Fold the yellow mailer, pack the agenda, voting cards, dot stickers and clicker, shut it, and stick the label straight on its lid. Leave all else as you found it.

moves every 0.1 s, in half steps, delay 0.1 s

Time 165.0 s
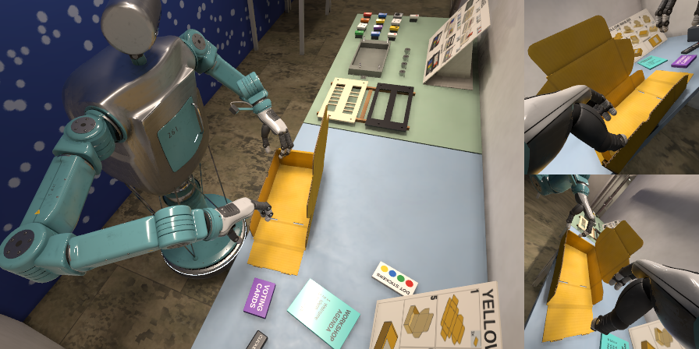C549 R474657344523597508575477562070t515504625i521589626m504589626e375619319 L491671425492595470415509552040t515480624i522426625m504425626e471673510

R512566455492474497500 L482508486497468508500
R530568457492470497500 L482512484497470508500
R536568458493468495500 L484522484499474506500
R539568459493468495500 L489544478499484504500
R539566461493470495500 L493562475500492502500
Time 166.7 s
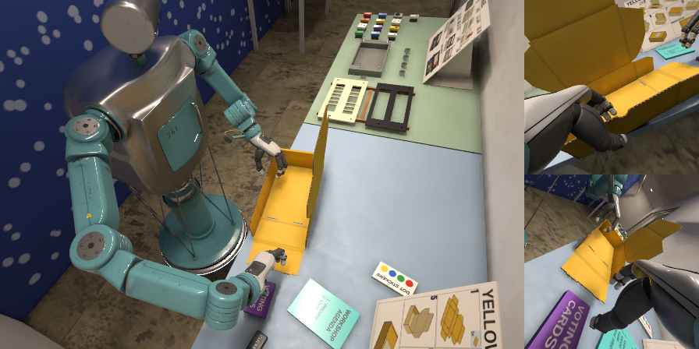C549 R485684327525596509543480588069t534514625i522600624m504595626e401632325 L486686417494594466404504529040t515480624i522426625m504425626e461681503

Rt518576454i504532480m500545482
Rt488561460i503518486m500527484
Rt481534477i501509492m501512491
Rt488513491i501506494m501507494
Rt494504499m500505495
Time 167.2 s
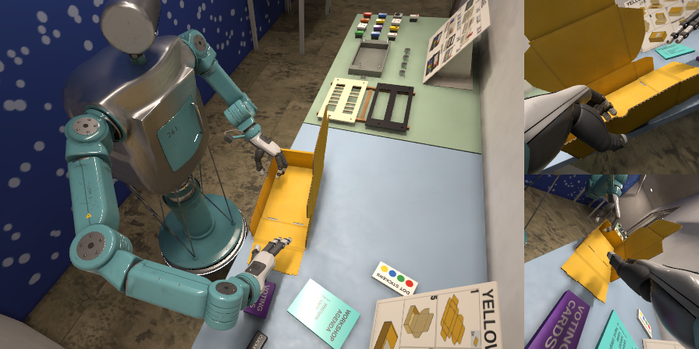C549 R485684327525596509543480588029t560602575i527641600m504649606e401632325 L486686417494594466404504529040t515480624i522426625m504425626e461681503

Lt500495500i499504500m500506500
Rt497500501m500502498
Rt501499501 Li500504500m500506500
Rt500500499 Lt500496500i500504500m500506500
Rt500501499 Lt500496500i500504500m500506500
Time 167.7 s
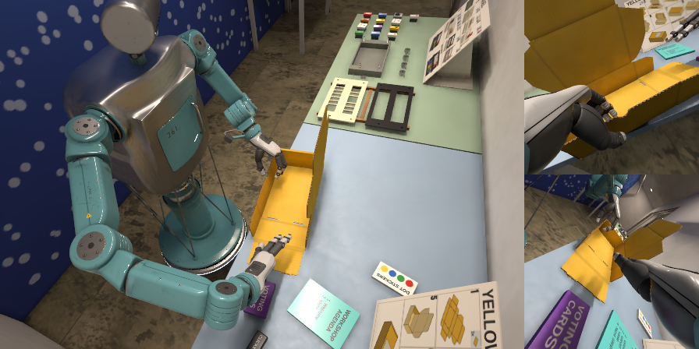C549 R485684327525596509543480588030t555603575i527643597m504654602e401632325 L486686417494594466404504529031t515476624i521429625m504431626e461681503

Lt500496500i500504500m500506500
Lt500496500i500504500m500506500
Lt500496500i500504500m500506500
Rt501500500 Lt500496500i500504500m500506500
Lt500496500i500504500m500506500
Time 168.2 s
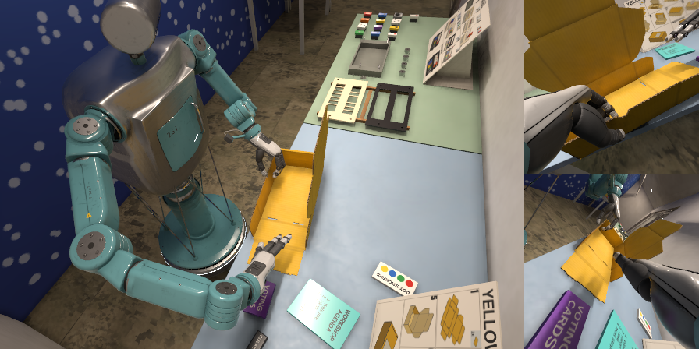C549 R485684327525596509543480588030t556604574i527643597m504654602e401632325 L486686417494594466404504529017t515470624i521436625m504441626e461681503

Lt500496500i500504500m500506499
Lt500495500i500504500m500506499
Rt498500501 Lt500495500i500505500
Lt500495500i500505500
Lt499500500i500505500m501500500
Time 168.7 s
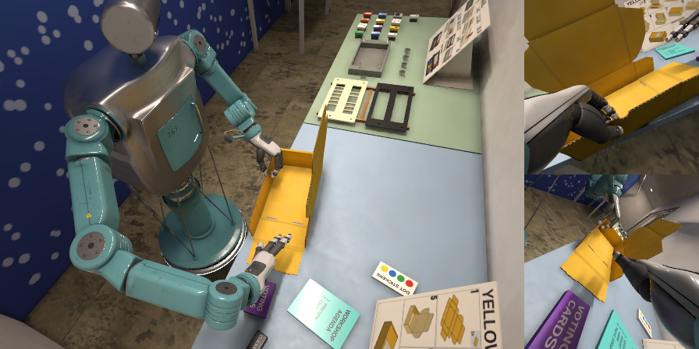C549 R485684327525596509543480588030t557603574i527643597m504654602e401632325 L486686417494594466404504529005t516465625i521441625m504448625e461681503

Li500505500
Rt501500500 Li500505500
Rt501500500 Lt501486496i499507497m500505498
Lt503473490i499513493m500509496
Lt505465483i498518489m500512493
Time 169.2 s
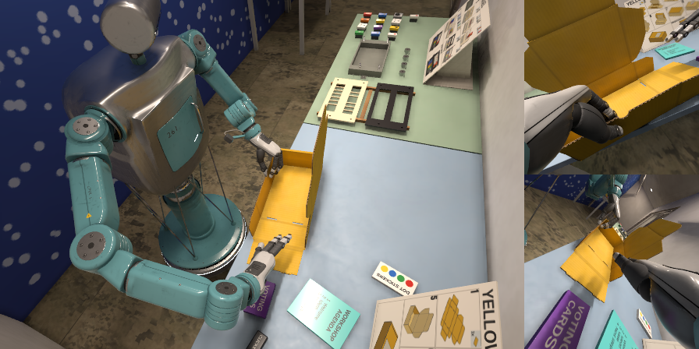C549 R485684327525596509543480588030t556604575i527643597m504654602e401632325 L486686417494594466404504529000t515463624i521449625m505449625e461681503

Rt501500500
R502502500 L502500502500502500500t504468483i498519490m502513492
R504506502 L501500504500504500500t504467483m504513493
R508512503 L505500509500506500500
R510518503t498501500 L509502511500508500500
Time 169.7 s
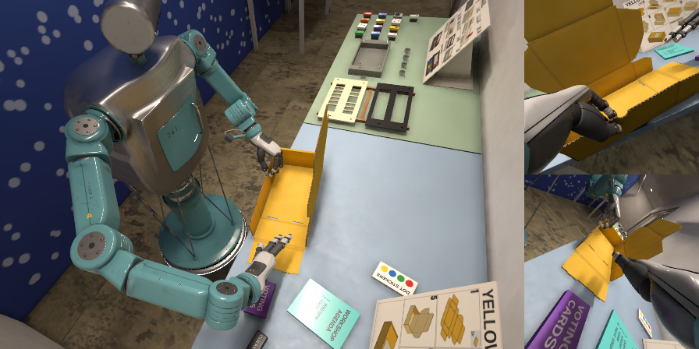C549 R486685328525596509543480588031t558603575i527643597m504654602e402633325 L486686418494594467405504531000t514461624i520449624m501449625e461680505

R512520503 L512502514500510500500
R514522504 L512502516500512500500
R514522504t500500499 L512500516500512500500
R514522504t501500500 L510500515500512502500
R514520504t499500500 L510500515500512502500
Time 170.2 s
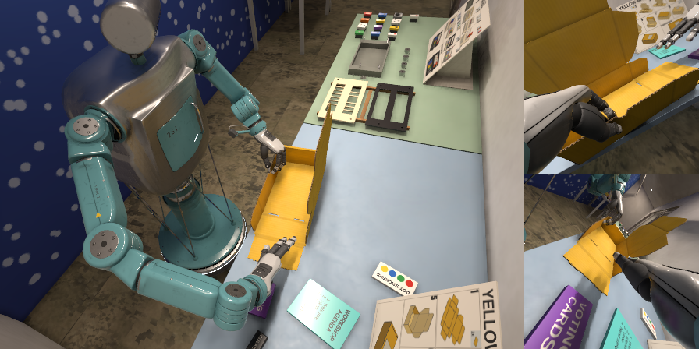C549 R489690329525596510543480588030t556604574i527643597m504654602e407635328 L489687421490594467409505540000t515461624i520449624m501450625e464679512

R514520504t499500500 L510500515500512500500
R514520504t499500500 L512500516500510500500
R514522504 L512500516500510500500
R512520503 L510500515500510500500e513486526
R510516503 L507500511500508500500
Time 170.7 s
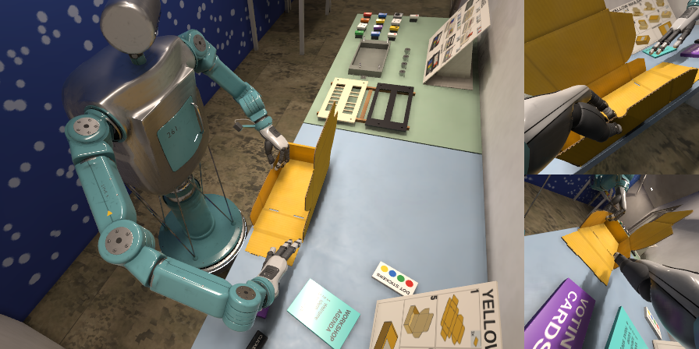C549 R493696330525596510543480588030t555604574i527643597m504654602e412638332 L492687425487594469413504549000t515461624i520449624m502450625e466676518

R506508501 L503504506500506500500t503468483m504513492
R502504500 L502508502
L500512502
L500516502
R502500500
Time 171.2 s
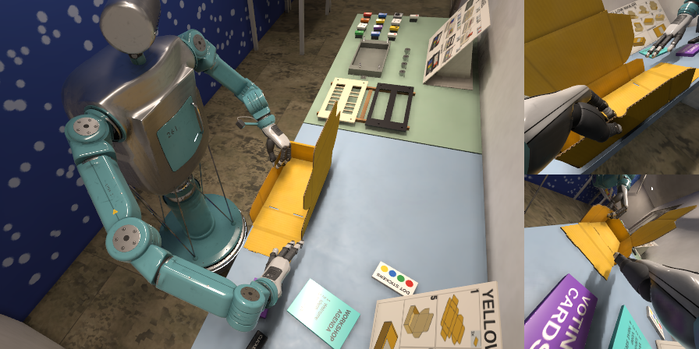C549 R493697330525596509543480588030t555604574i527643597m504654602e413638333 L492687426486594468415505552000t515461624i520449624m502450624e466675520

L500516502
hold
Lt501468483
hold
R504502501 L500514502
R512502503 L500510502
R519504508 L500508500
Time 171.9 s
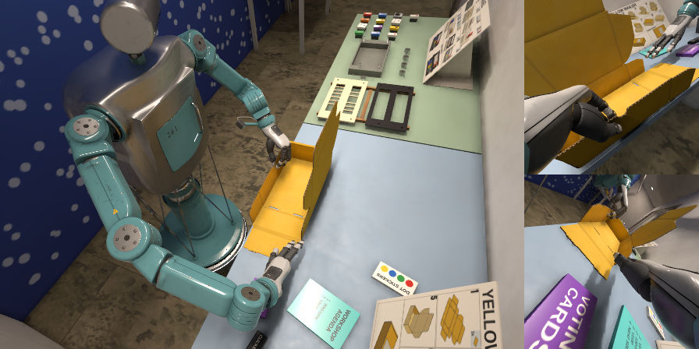C549 R494698330525596509543480588030t555604574i527643597m504654602e415639333 L492687426486594468415505553000t515461624i520449624m502450624e467675520

R527506511 L500504502
R533506512 L500502502
R535506512500502502500
R530506516
R523506523
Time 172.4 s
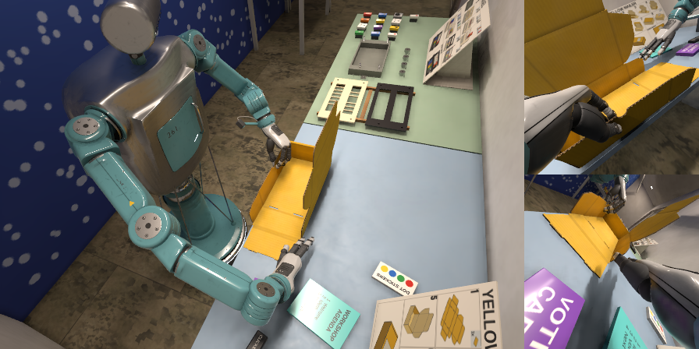C549 R502699334524596509544480588030t555604574i527643597m504654602e426638341 L492687427486594469415505552000t515461624i520449624m502450624e467675520

R519504527
R516504530 Lt500468483m503513492
R512504530
R504504529
R490504519e467504474 Lm501512493
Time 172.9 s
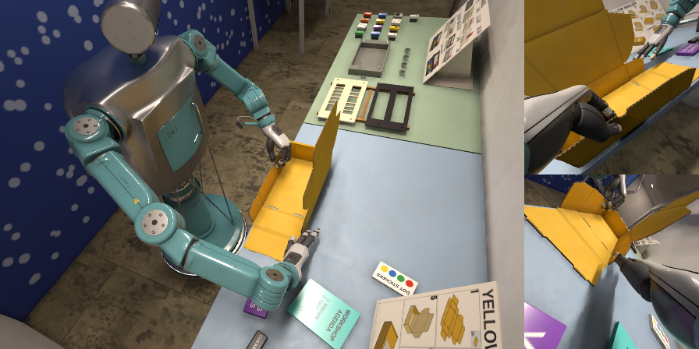C549 R506700340524597509544481588030t555604574i527643597m504654602e426639342 L492687427486594469415505552000t515461624i520449624m504450624e467675520

R475504507500500498500
R466504498
R464502495i500501499 Li499518491m499511495
R470500496
R476498497i500501498
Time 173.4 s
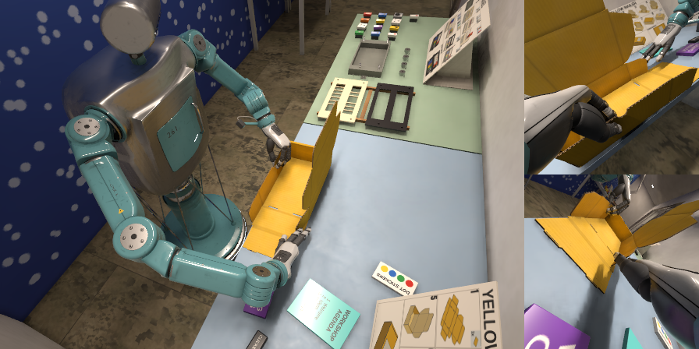C549 R499701341525596509544481588030t555604574i527644597m504654602e415641334 L492687427486594469415505552000t515461624i521449624m503450625e467675520

R484500500 L500504500m503514491
Ri501501498 L500508500
Ri501500500 L500514500
R500500500 L500516498m502513493
Ri502499501 L500518500
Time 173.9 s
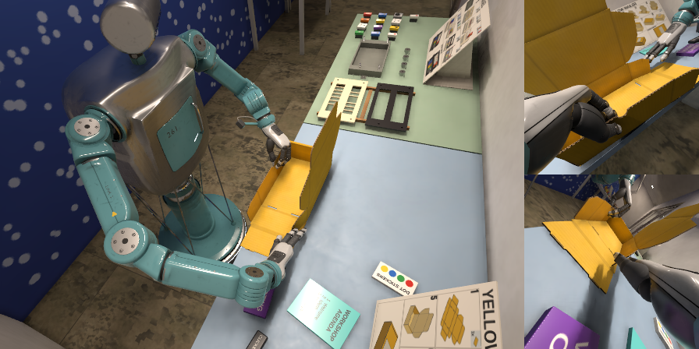C549 R496701341525596509544480588030t555604574i526644596m504654602e411641332 L492687427486594468415505552000t514461624i522449624m504451624e466675520

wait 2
Ri502499501
hold
R502502498
hold
Ri501499501
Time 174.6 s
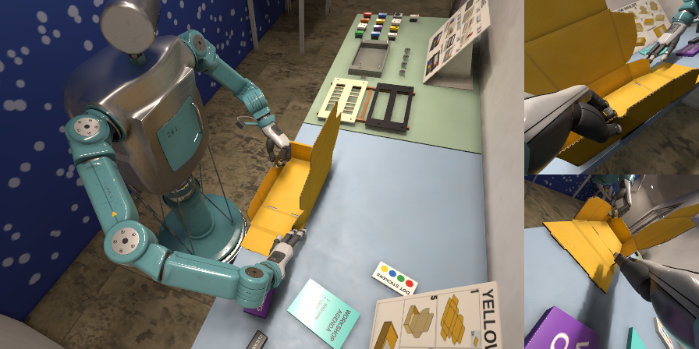C549 R496701341525596509544480588029t555604574i527642598m504654602e411641332 L492687427487594468415506552000t514461624i522449624m503450624e466675520

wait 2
R503502506501496506500
R504502517504494513500
R498502528508496515500
R488500533508498517500
R480498534506502517500 Lt505466483i498518490m502510494
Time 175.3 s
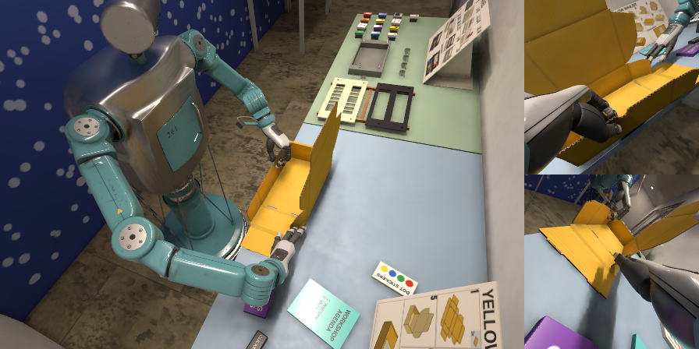C549 R496701345518597513543480588029t555604574i527641599m504654602e415641334 L492687427486594468415506552000t514461624i522449624m503450624e466675520

R476498533504506513500i501502499
R475500537505508511500e468492480
R477500541505508509500i501503497
R482498544503510508500
R488498545503512508500i500502497m500501499
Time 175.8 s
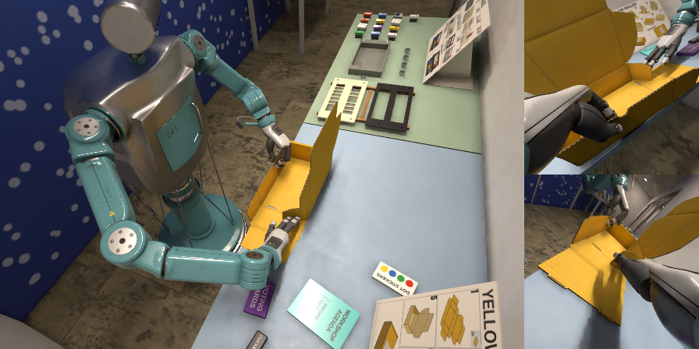C549 R489701355508598517550482585030t555604574i527643598m504654602e409639330 L492687427487594468415506552000t516461624i521450624m508450624e466675521

R494498548501516508500
R496498550501518506500 Li499517491m497512494
R502496551503520506500i500501498m502501498
R510498546503522506500i500501498
R521498541503524506500i500502497m501501499
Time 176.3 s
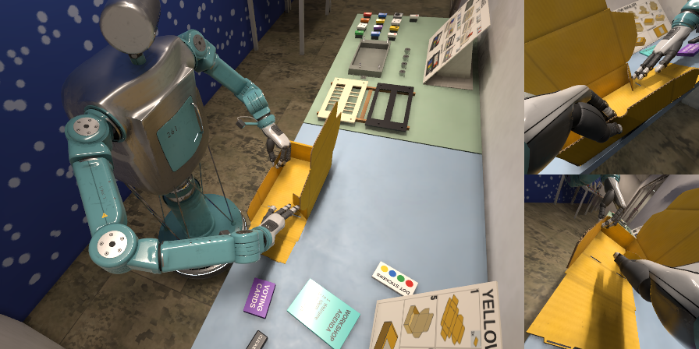C549 R487700368503598518565485574029t555604574i527642599m505653602e405638328 L492687427487594468415506552000t516461624i520449624m506450625e466675521

R527498538503524506500i500502497m500500499e522486505
R527498530503522506500
R522498519501516504500m499500499
R513500510502508502500m498500499
Rm498499501
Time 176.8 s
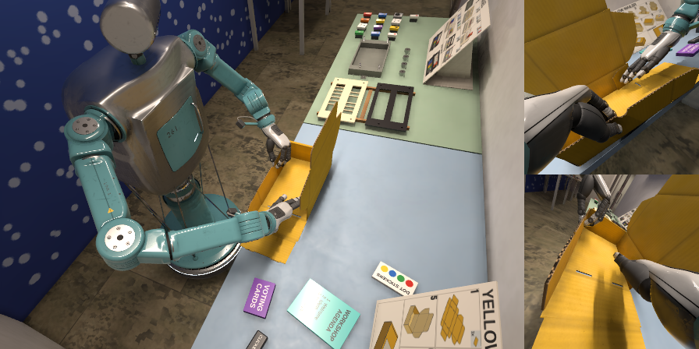C549 R493699376502598519578487561028t555604574i526641600m506653602e410635329 L492687427487594468415506552000t516461624i520449624m505450625e466675521

Rm497499501
Rm497500500
R501502496m496500500
R488504484498490498500
R478504469497478496500
R475506459497474494500
